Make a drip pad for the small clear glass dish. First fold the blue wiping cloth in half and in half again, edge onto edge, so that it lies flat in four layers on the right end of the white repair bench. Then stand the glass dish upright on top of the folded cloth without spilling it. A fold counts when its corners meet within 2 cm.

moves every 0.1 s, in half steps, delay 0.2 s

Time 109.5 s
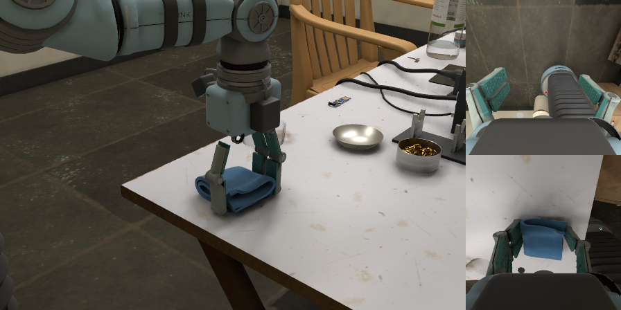C527 R506593412501600500429500430074e454525381 L411532551500600500575500434120e373491507

hold
R500500500500500500515
R499496499500500500518
R499478499
R499462499500498500515
R496462501500488500500
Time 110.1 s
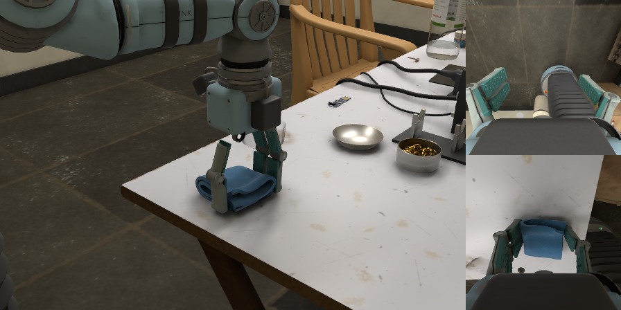C527 R506592412501600500429500430074e455525381 L411532551500600500575500434120e373491507

R494472503499478501512
R496482504500470503500
R494490506500464503496
R492492506499462501500
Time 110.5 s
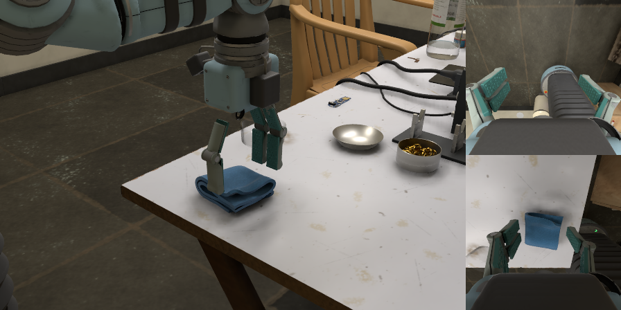C527 R505585413501600500435501424086e455525378 L411532551500600500575500434120e373491507

R493494507500464500496
R494494506500464500500
R493492504499464501497
R494494506500468500500
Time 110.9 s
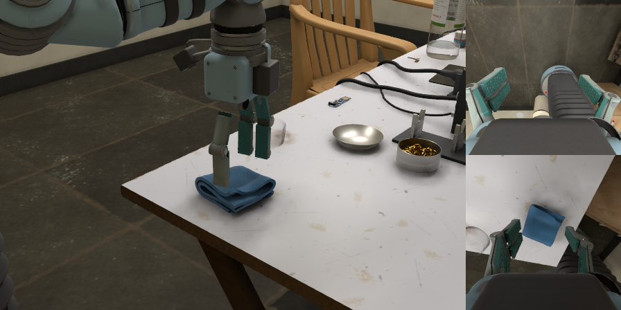C527 R504583414501600500459500409079e455525378 L411532551500600500575500434120e373491507

R494494506500470500500
R496496504500476500500
R497498503500484500500
hold
